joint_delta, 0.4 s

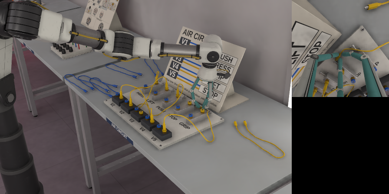R joints 58 22 83 50 127 93 -54, 517 -643 26, 0 15 -99, -95 30 5, 13, tips 0 -13 200, 12 7 200, -11 6 200. Torso joints 520. Base. Camera -910 -1111 902, 78 40 -48, 43 -90 -7

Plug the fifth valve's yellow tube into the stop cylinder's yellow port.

R495511510469500479510501t500499500i500500500m500500500 B500500500
